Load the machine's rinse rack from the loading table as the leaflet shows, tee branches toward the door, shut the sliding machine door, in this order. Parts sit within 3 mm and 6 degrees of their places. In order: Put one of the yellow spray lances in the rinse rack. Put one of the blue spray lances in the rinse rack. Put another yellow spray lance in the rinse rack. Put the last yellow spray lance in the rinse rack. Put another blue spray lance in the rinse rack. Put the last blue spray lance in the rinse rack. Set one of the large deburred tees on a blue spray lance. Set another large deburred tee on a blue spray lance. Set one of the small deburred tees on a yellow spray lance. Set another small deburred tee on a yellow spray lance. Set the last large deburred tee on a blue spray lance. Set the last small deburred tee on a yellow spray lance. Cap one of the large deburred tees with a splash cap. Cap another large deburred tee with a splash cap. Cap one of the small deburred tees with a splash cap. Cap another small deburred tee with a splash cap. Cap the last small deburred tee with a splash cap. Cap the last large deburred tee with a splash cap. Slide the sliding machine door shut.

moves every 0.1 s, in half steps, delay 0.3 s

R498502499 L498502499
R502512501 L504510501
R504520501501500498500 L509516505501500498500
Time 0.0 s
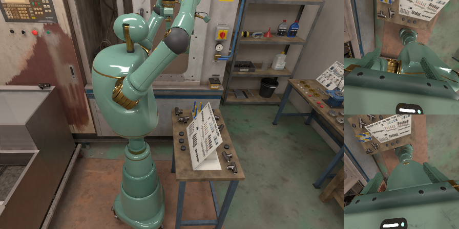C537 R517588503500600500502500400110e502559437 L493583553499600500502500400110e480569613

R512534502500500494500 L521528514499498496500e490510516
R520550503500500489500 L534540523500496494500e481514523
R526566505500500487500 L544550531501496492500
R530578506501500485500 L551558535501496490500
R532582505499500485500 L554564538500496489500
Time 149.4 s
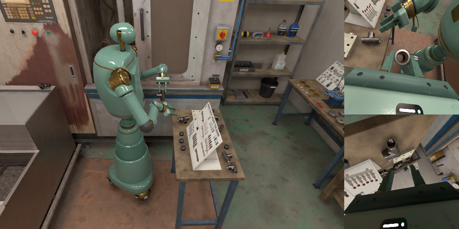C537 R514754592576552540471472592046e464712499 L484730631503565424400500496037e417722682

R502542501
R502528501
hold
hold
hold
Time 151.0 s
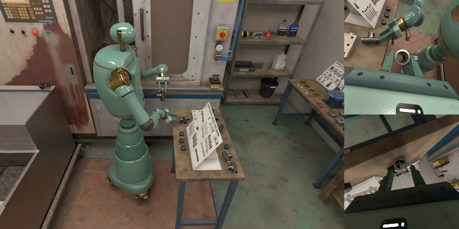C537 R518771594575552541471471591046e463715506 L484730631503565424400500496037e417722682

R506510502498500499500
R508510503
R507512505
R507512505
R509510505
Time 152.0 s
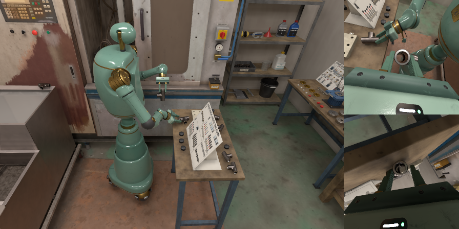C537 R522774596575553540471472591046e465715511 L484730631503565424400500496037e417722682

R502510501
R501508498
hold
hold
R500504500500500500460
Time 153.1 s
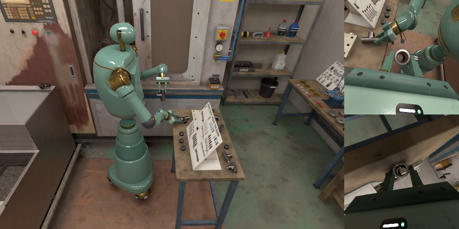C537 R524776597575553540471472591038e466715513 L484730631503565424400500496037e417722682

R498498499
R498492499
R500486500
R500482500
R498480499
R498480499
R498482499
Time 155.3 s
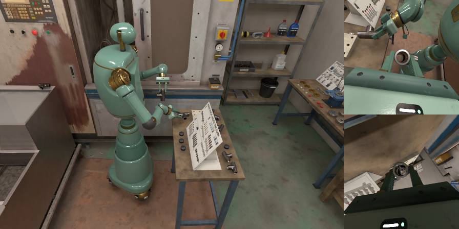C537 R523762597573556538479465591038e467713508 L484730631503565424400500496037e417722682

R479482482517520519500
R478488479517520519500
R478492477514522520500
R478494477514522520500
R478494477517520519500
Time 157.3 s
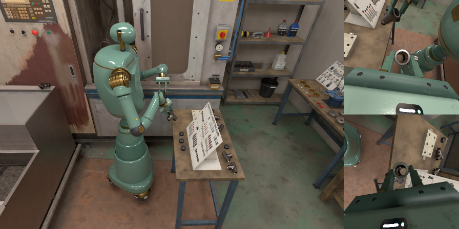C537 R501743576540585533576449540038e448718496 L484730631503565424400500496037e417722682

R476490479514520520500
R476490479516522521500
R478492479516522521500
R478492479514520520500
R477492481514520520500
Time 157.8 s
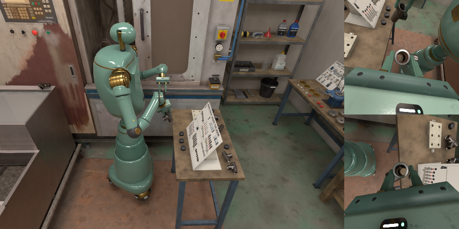C537 R496739571530588538591462517038e445717491 L484730631503565424400500496037e417722682

R476492483516520521500
R479492482516520521500
R480490480514520520500
R481492481513518517500
R483494483512516515500
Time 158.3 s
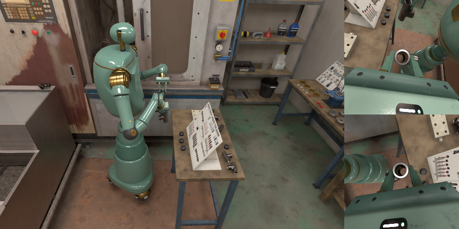C537 R490736565521587545598480494038e440715484 L484730631503565424400500496037e417722682

R487496489509512512500
R489498494504508508500
hold
R498504499502500501500
hold
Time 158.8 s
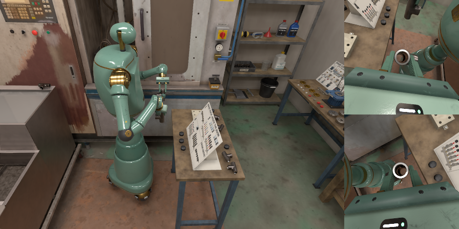C537 R486733561515584552597497478038e435711478 L484730631503565424400500496037e417722682

hold
hold
B499500504
B496499513
B493498523
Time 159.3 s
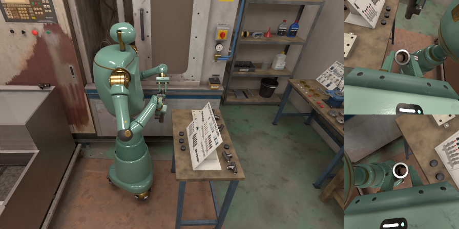C537 R485733561514584553597498476038e435710477 L484730631503565424400500496037e417722682

B491497532
B488497541
R498502499499500502500 B485496550
B483496557
B482495564
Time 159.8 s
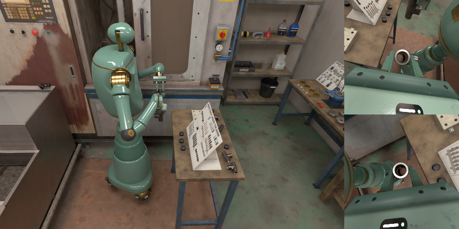C537 R484733565510584554599498484038e439710478 L478730635509565425401500488037e408722681

B480494570
B478494574
B477493578
B477493580
B476493582
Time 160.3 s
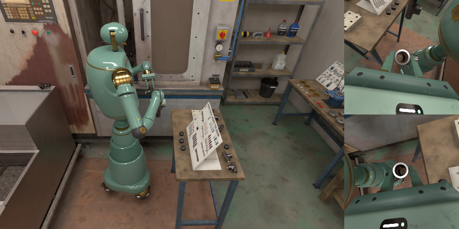C537 R478733577498584554600499504038e454710483 L458730644524565428405500468037e379722674

R501502498502500501500 B476493583
B477493581
B477493578
B478493575
B480494571
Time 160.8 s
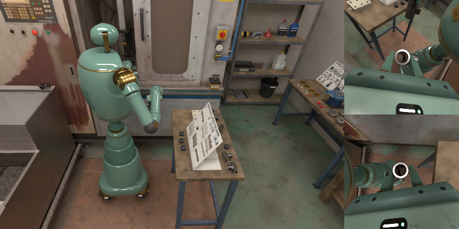C537 R465733593481584551593499537038e471710494 L424730650546565440421500439037e342722655

B481495565
B483495559
B485496551
B487497543
B490497534
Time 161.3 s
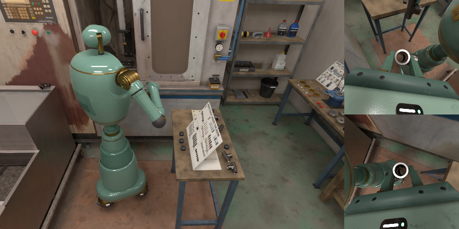C537 R451733602468584544580499560038e483710509 L397730646561565454439500420037e316722629

B493498525
B496499515
B499500507
B503503508
B509509518
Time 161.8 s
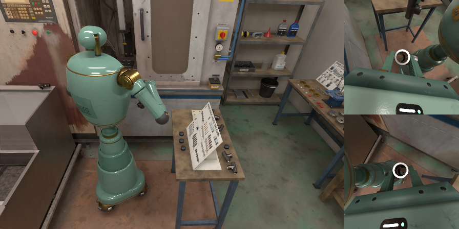C537 R443733605463584540571499570038e488710518 L383730641566565463451500413037e305722612

B515514531
B520519543
B524524554
B528528561
B530531567
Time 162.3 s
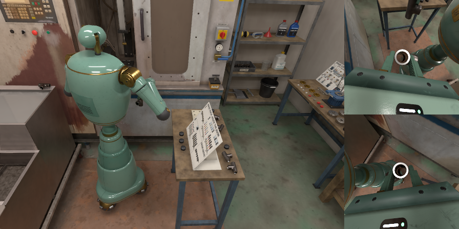C537 R438733615460584537566499575038e489710529 L376730647569565468457500410037e300722611

B532532570
B532532571
B531532569
B529530564
B526526557
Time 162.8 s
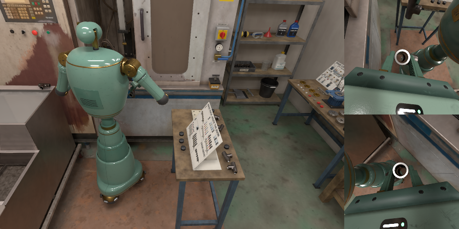C537 R419733645453584527549499587038e486710574 L351730663574565483477500403037e284722611

B522521548
B517516537
B512511525
B506506512
hold
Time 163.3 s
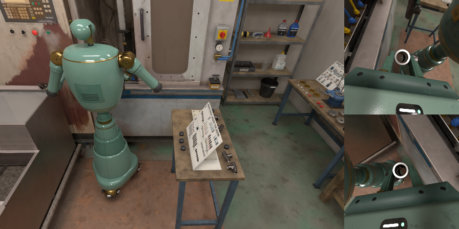C537 R390733672448584515526499596038e474710616 L320730673576565501501500400037e268722607

hold
hold
hold
hold
hold
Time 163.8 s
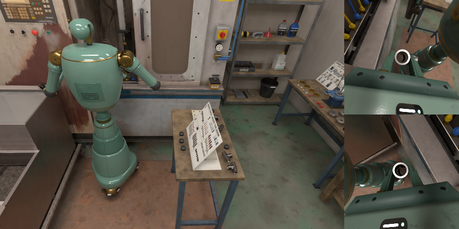C537 R386733674447584514523499597038e470710625 L316730674576565503504500400037e265722606

hold
R501500498 L506496500500500500500
L516492504
L531488507499500502500e498498525
L545484510500500506500
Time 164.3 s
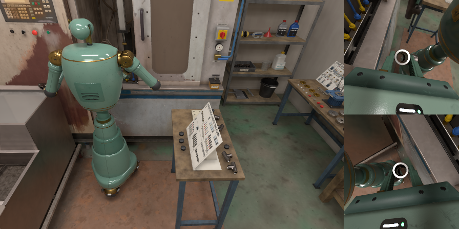C537 R386733675447584514523499597038e470710625 L316730674576565503504500400037e265722606

L557478514500500506500e496496552
L565474515500500506500e494492566
L569470516500498506500e495488575
L568468518500498506500e501484581
L569470516500500506500e505478587
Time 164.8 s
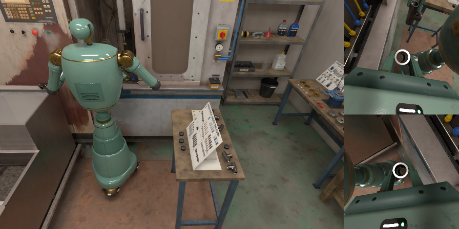C537 R386733674447584514523499597038e470710625 L327724677573569503504500400037e265721614

L569472516499500508500e511474589
L569474516500500506500e517470589
L565476519500500506500e522466587
L557480531500498506500e525460585
L548484543500498506500e522454580
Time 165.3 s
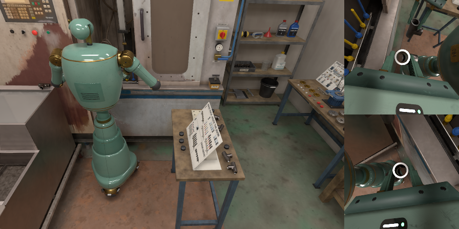C537 R386733675447584514523499597038e470710625 L344717681567574503505500400037e265717636

L541490557500500506500e525456573
L535496568500500506500
L531498573502498505500
L529498572502498505500
R501502498 L529496574501500504500e535454551
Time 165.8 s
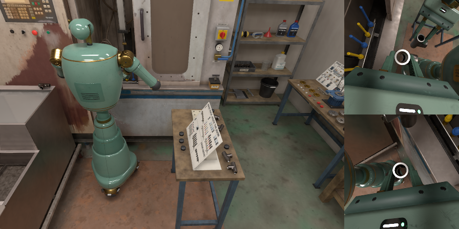C537 R386733675447584514523499597038e470710625 L360712693561579503505500400037e272706658

L529496574501498504500
L525498566501498504500
R501502498 L523500555501498504500
L516500540501500503500
L510500525501500503500
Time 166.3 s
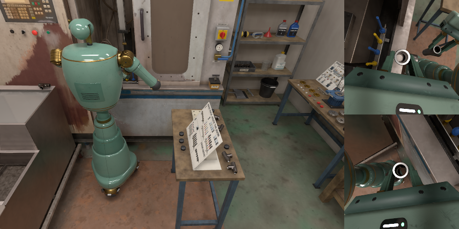C537 R386733675447584514523499597038e470710625 L368711712556582503506500400037e282696671

L502500511
L499500502
hold
hold
hold
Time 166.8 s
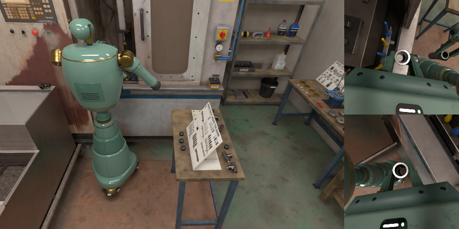C537 R386733675447584514523499597038e470710625 L371710720554584503506500400037e289691676

Le513512494
Le526528486
Le536534481
Le539532480
Le531522484
hold
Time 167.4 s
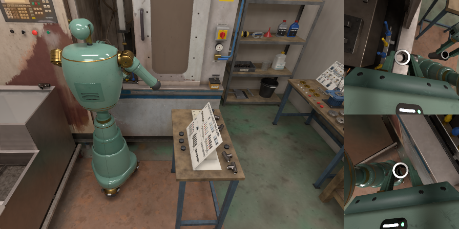C537 R386733675447584514523499597038e470710625 L371711720554584503506500400037e292694675

L501502498
hold
hold
L499502504
L499502510e497490508
L499504521e495482515
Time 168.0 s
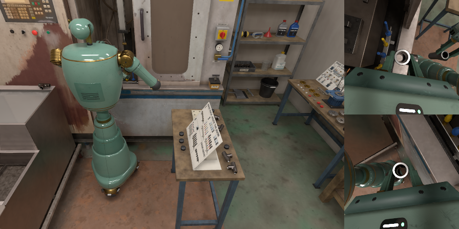C537 R386733675447584514523499597038e470710625 L371711720554584504506500400037e298698672

L497504531e495474520
L498504542e498466523
L498504546
L498506548e506460524
L498504548
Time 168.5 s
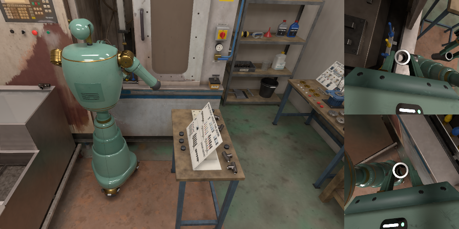C537 R386733675447584514523499597038e470710625 L371711725554584503506500400037e297695674

L495504543e508460520
L498504535
L498502525
L499502515500502500500
hold
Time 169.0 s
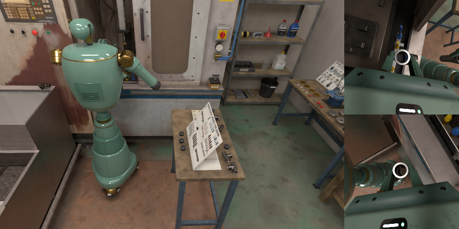C537 R386733675447584514523499597038e470710625 L371712738554584503506500400037e299685680

hold
hold
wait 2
L499502497
hold
hold
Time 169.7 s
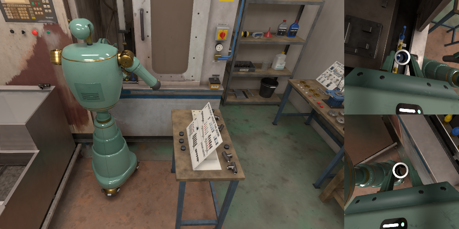C537 R386733675447584514523499597038e470710625 L371712742554584503505500400037e302681682

hold
L499506497
L498510499501498498500
L498512499
L499512497
L499512497
L501514498500498500500
L501514498
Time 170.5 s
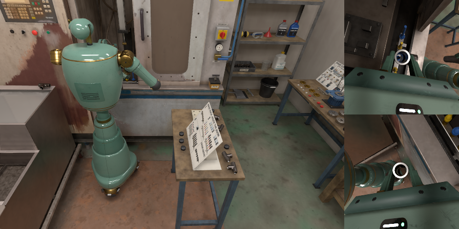C537 R386733675447584514523499597038e470710625 L371714742554584504506501400037e301682681

L499514497e493500502
L499512497
L498512499
L498512499
L499514497
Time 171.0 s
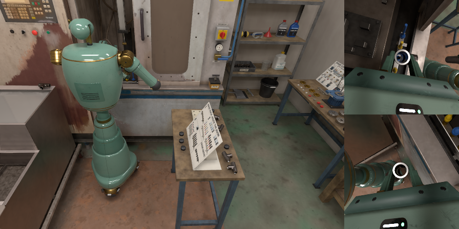C537 R386733675447584514523499597038e470710625 L371717741554584504507501400037e301684681

L499512497
L499512497
L501512498
L501514498
L499512497
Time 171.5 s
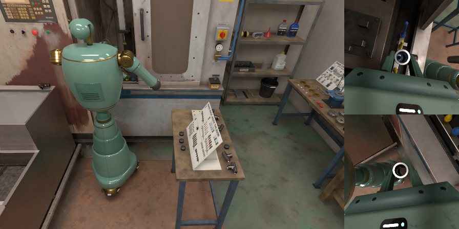C537 R386733675447584514523499597038e470710625 L371720742554584504507501400037e301684680

L499512497
L499514497
L499514497
L501514498
L501512498
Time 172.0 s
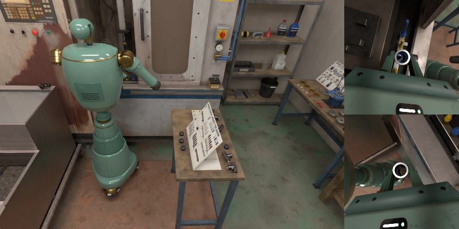C537 R386733675447584514523499597038e470710625 L371723742554584504507501400037e301686680

L501512498
L499514497
L499514497
L498514499
L498512499
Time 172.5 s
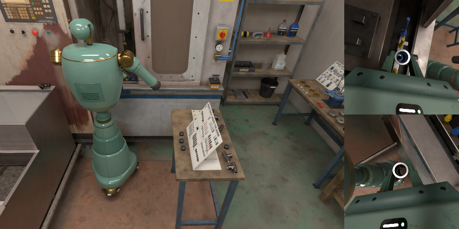C537 R386733675447584514523499597038e470710625 L371726742554584504507501400037e302687679

L499512497
L499512497
L499514497
L501514498
L501514498
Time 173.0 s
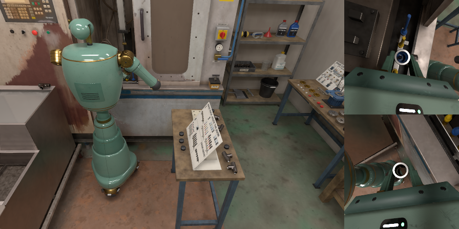C537 R386733675447584514523499597038e470710625 L371729742554584504507501400037e303688679

L498514499
L498514499
L498512499
L499512497
L499514497
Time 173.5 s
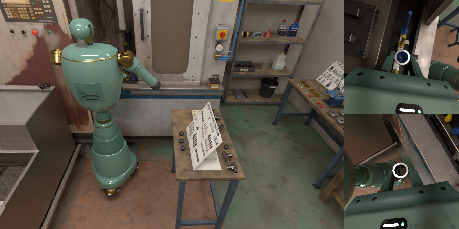C537 R386733675447584514523499597038e470710625 L371732742554584504507501400037e304689678

L498514499
L498512499
L498512499
L499514497
L501514498
